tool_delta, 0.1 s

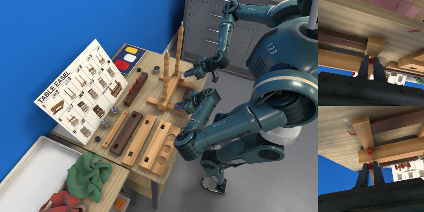R 162 824 788, -65 71 26, -37 1 -93, 13. L 108 879 615, -65 71 26, -37 0 -93, 13. Base. Camera 921, 1 82 57, 100 -1 0

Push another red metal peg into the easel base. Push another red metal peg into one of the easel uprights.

R496500504500500500487 L497500503500500500487 B500500500
